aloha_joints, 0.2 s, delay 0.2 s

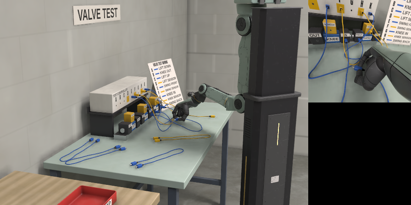R joints -7 -4 101 25 -61 0, 527 176 23, -8 42 -91, 98 17 0, 1, tips 22 41 127, 27 68 131, 8 54 76, -13 51 67. Torso joints 733. Base. Camera -1643 1250 748, 89 -38 -24, -39 -92 -1
[-0.122, -0.077, 1.771, 0.435, -1.062, 0.007, 0.01, 0.022, 0.041, 0.127, 0.027, 0.068, 0.131, 0.008, 0.054, 0.076, -0.013, 0.051, 0.067, 0.733, 0.000, 0.000, 0.000]

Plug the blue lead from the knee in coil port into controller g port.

[-0.313, 0.033, 1.835, 0.055, -1.129, 0.594, 0.00, 0.025, 0.057, 0.120, 0.027, 0.053, 0.121, 0.008, 0.055, 0.075, -0.013, 0.052, 0.067, 0.733, 0.000, 0.000, 0.000]
